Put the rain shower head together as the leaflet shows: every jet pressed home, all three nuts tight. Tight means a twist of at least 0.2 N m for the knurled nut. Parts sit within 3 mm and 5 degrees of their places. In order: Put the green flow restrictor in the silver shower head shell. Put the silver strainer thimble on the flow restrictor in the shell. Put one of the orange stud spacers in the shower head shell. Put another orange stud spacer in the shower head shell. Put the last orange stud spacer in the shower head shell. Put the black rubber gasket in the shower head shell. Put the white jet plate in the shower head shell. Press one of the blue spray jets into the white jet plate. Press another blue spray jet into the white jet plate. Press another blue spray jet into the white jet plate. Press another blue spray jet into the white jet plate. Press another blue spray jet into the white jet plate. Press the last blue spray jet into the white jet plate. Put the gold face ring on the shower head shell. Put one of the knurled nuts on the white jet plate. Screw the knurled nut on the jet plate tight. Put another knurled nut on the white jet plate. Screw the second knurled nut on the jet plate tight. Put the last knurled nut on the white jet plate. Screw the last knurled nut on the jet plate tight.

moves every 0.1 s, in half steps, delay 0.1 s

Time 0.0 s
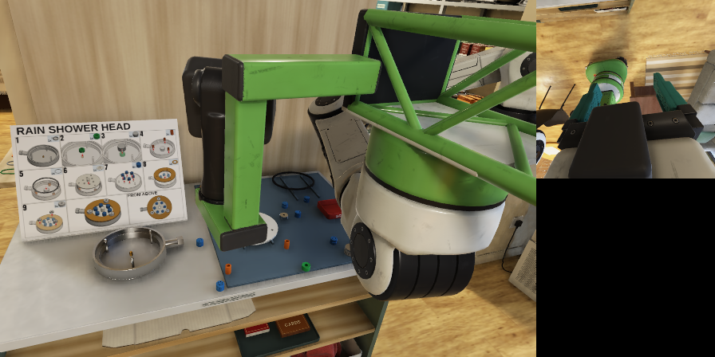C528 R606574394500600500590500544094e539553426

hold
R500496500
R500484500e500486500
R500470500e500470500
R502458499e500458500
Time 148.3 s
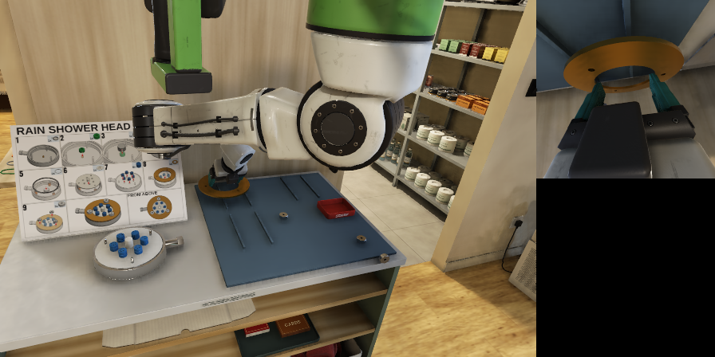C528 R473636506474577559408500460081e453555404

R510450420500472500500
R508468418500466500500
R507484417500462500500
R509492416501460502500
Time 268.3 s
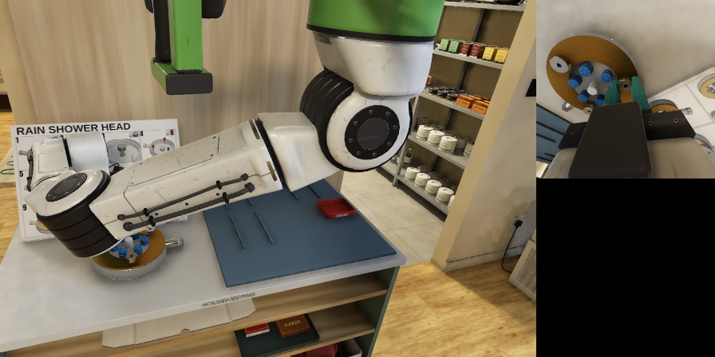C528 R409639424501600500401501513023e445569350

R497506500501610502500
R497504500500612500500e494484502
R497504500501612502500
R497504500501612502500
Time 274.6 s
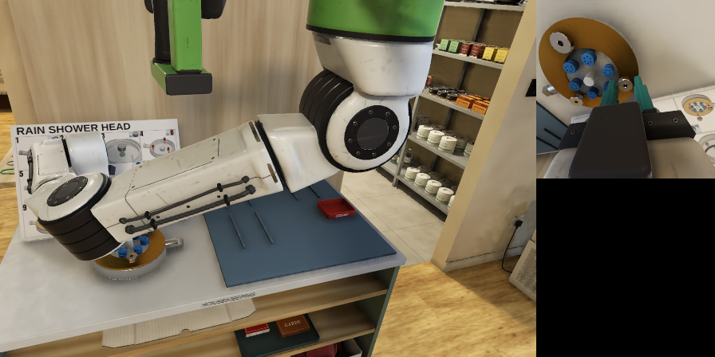C528 R409639424501600500403501475031e445569350

R500498500500500500500
hold
hold
R500500500500500500484
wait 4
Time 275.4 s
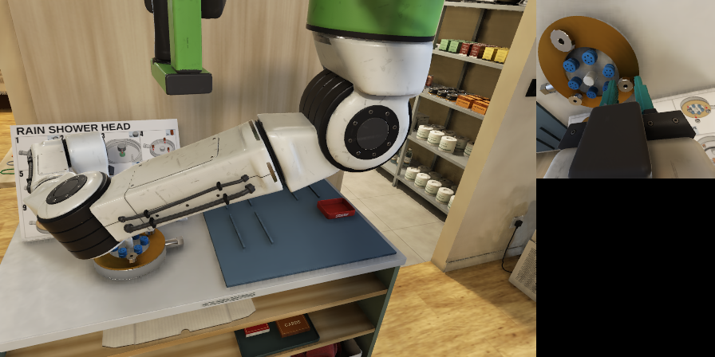C528 R409639424501600500403501474031e445569350

hold
hold
hold
R500500500500524500500
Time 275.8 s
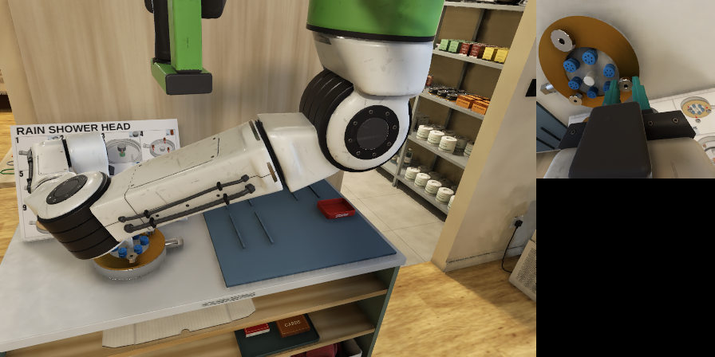C528 R409639424501600500403501474025e445569350

R500500500500568500500
R500500500501598502500e493484498
R500500500501608502500
R499502498500610500500
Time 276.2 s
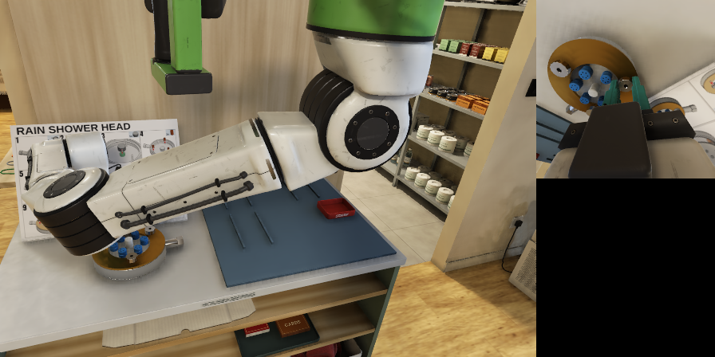C528 R409639424501600500403501526025e444568350

R499502498500610500500e493484501
R497502500501610502500
R497502500501610502500e494484500
R498502501501610502500
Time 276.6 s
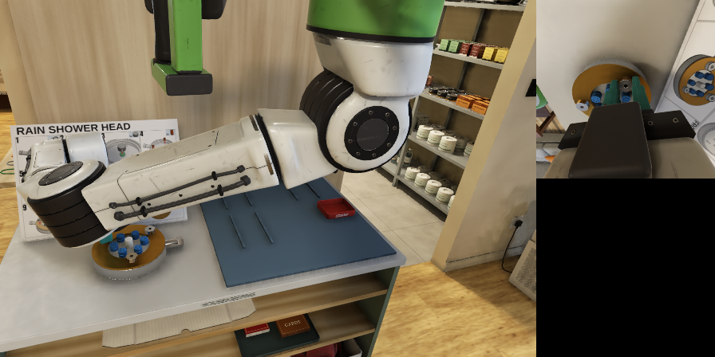C528 R409639424501600500452501588025e443564350

R498502501501610502500
R498502501501610502500e496488501
R498502501503610500500
R498502501503610500500e496488501
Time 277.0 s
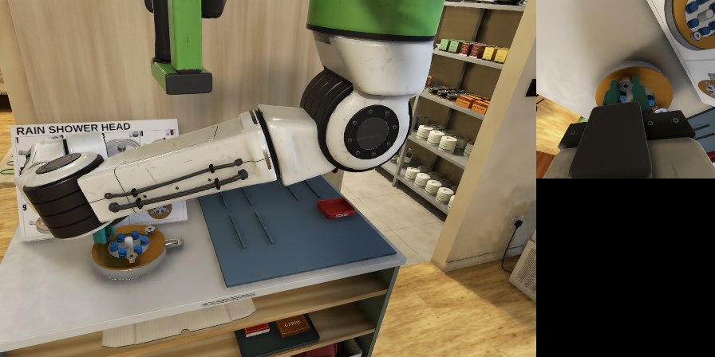C528 R409639424501600499540500592025e442561351

R498502501503608500500
R498502501503610500500
R498502501503610500500e496490501
R498502501503610500500
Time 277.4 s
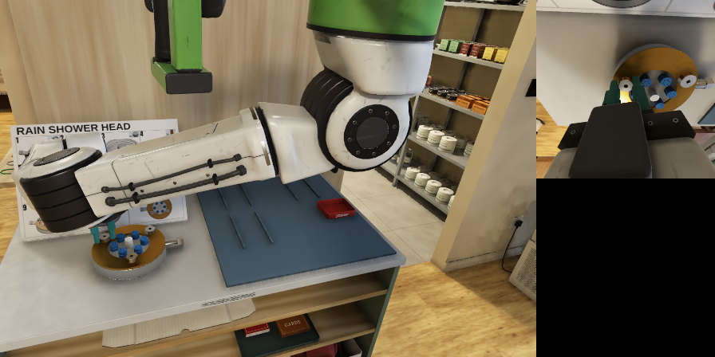C528 R409639424501600500594499535025e441559351

R498502501501610502500
R498502501501610502500e497492503
R498502501500610500500
R498502501500610500500
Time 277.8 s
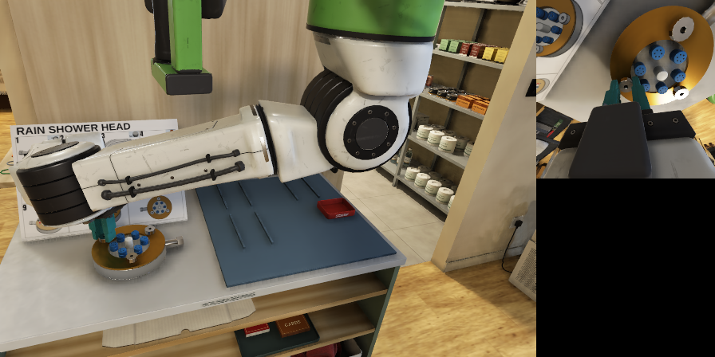C528 R409639424501600500590499457024e440557351

R498502501501610502500e499490498
R497502500501610502500
R497502500501610502500
R498502501501610502500e498492501
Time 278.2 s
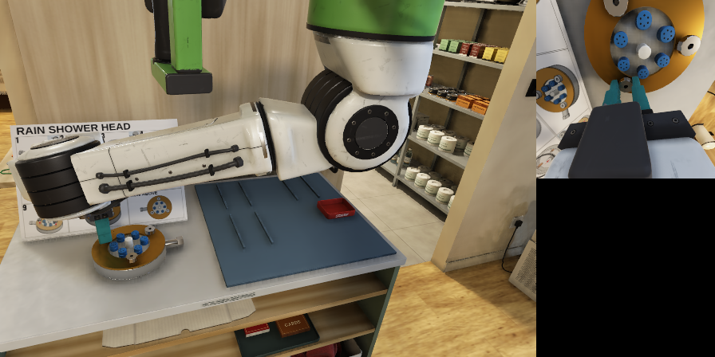C528 R409639424501600500532499405024e440556351

R498502501501612502500
R500502500501586502500
R500502500503542500500
hold
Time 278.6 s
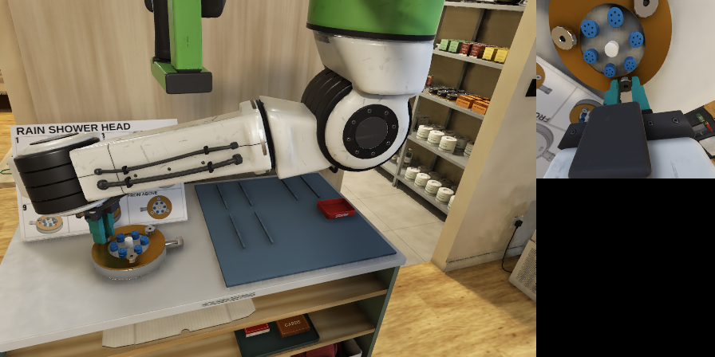C528 R409639424500600500473500404023e440555351

R500502500500502500500
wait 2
R500502500500498500515
R500502500500498500508
hold
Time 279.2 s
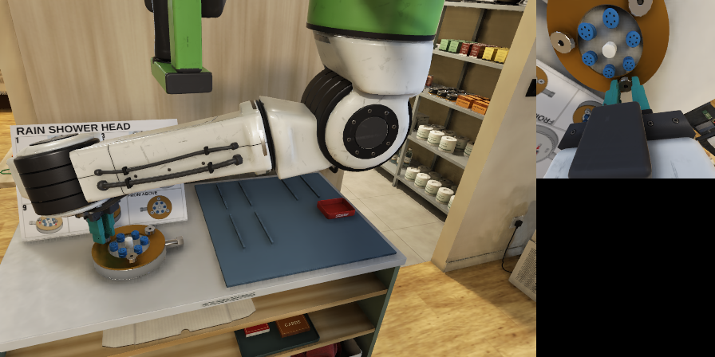C528 R409639424501600500472500404023e440555351

hold
hold
hold
R501496502500492500500
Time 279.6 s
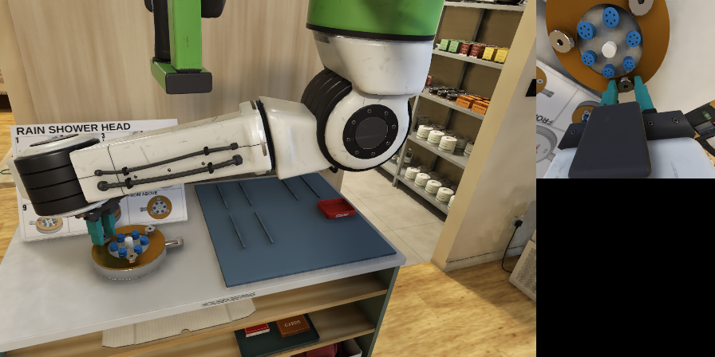C528 R409639424501600500473500404031e440555351

R500490500500476500500
R500490500500450500500e497492500
R500494500500422500500e499496498
R500498500500402500500
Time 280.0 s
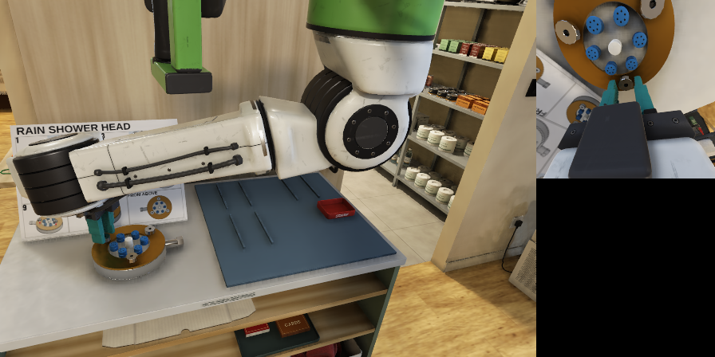C528 R409638424500600500499500400031e440554351

R502500499500396500500
R500500500500394500500e502506499
R500500500499394498500
R500498500499394498500e501504502
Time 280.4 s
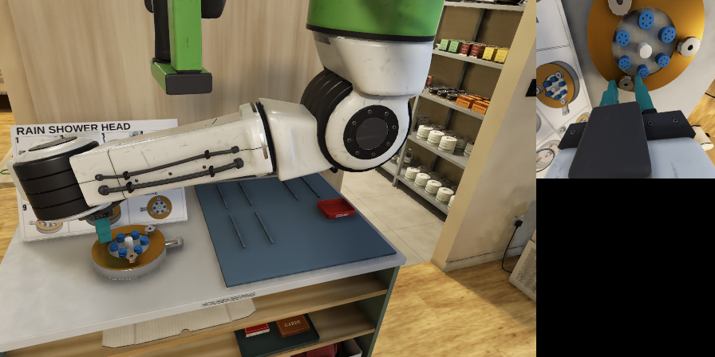C528 R409638424500600500568500427031e440556351

R501500502500394500500
R500498500500394500500e502504499
R502500499499394498500
R499498498499394498500
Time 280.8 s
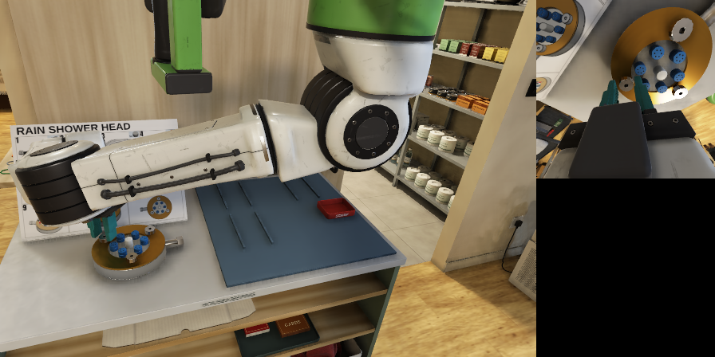C528 R409638424501600501600499496031e441557350

R500500500500394500500e502506499
R500500500498396501500
R502500499497396500500
R502500499499394498500e503510500
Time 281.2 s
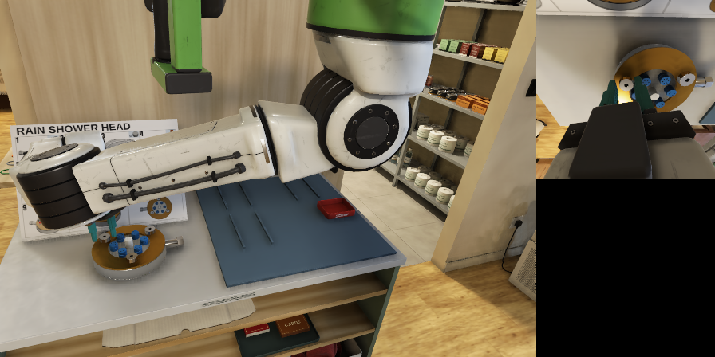C528 R409638424500600500574500567031e441559350

R500498500500394500500
R500498500500394500500
R500500500500394500500e503510497
R500500500500394500500
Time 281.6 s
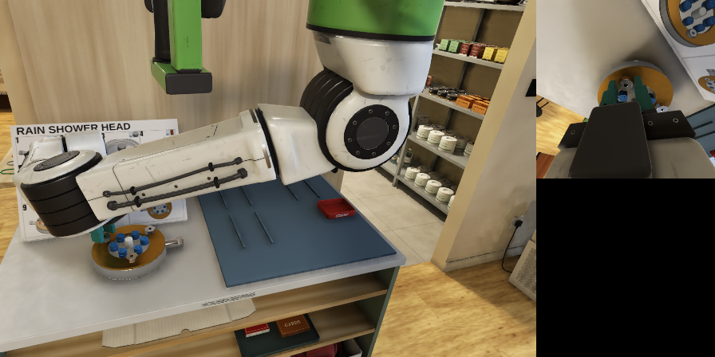C528 R409638424501600500506500600031e442562350

R500500500500394500500
R500500500500394500500e504510499
R500500500500394500500
R500500500500410500500
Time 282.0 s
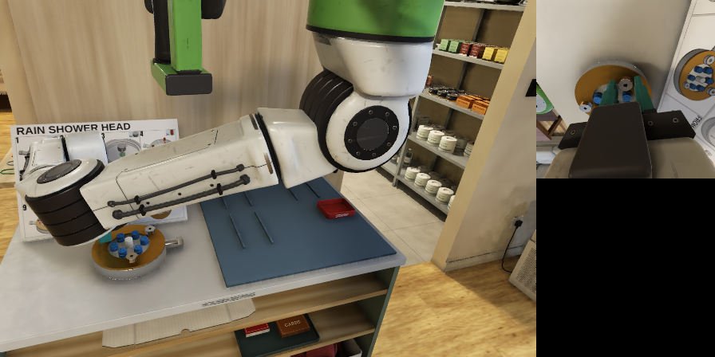C528 R409638424500600500434500575031e443564350

R503506500499436498500
R502506499499464498500
R500504500500486500500
hold
